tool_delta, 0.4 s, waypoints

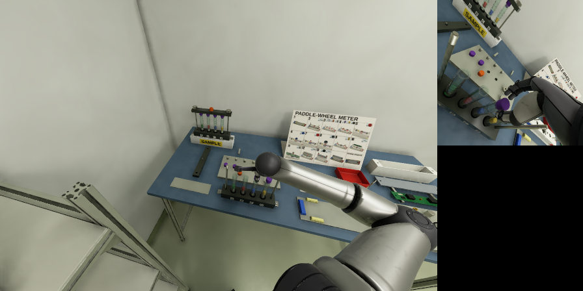R 160 485 382, 0 100 0, 32 0 95, 33, tips 12 17 104, 20 62 105, 5 62 106, -9 34 52. Base. Head -24 40. Camera 1508, 0 64 77, 100 0 0

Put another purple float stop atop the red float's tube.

R512515478500500500503t500498500i500502500m500500500r500500503 B500500500
